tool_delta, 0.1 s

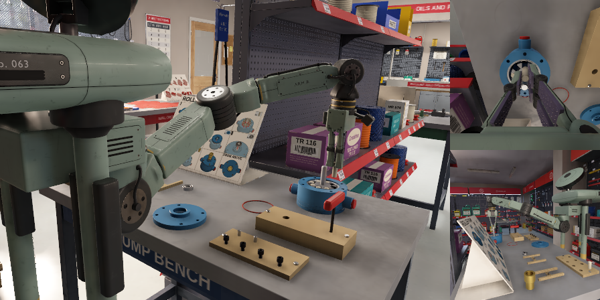R 324 255 959, -1 100 0, -62 0 -79, 11. Base. Camera 399, 1 24 97, 100 -3 0

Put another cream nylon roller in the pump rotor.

R498500518500501500489
